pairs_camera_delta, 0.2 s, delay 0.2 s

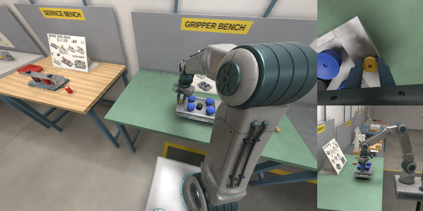R 141 -34 669, 0 66 75, -80 -45 40, 25. Base. Head 14 49. Camera 588, 0 -66 -75

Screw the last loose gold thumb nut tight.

position x=+0 y=+1 z=+1 rotation rx=+0.0 ry=+24.3 rz=+27.8 grip=-25 | base forward=+0 left=+0 turn_left=+0.0 | head pan=-0.1 tilt=+0.0
